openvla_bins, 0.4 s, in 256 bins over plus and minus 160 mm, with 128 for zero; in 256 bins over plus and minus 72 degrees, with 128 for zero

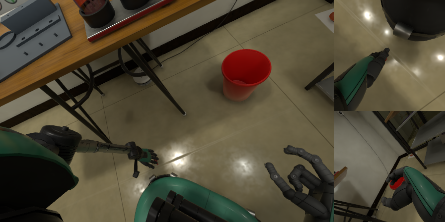R 250 107 321, -51 -66 56, 81 -59 4, 42, tips 14 19 124, 24 75 125, 6 75 125, -10 40 66, -21 39 60. L -155 305 861, -45 52 72, -87 -9 -48, 28, tips 55 -104 74, 26 -141 101, 4 -153 102, -18 -145 97, -40 -123 86. Base. Head 27 39. Camera 961, -23 -38 -89

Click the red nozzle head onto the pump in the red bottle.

128 128 128 128 128 128 111 128 128 128 128 128 128 128 128 128 128 128 128 128 128 128 124 127 125 128 128 128 74 128 128 128 128 128 128 128 128 128 128 128 128 128 128 128 128 128 128 128 128
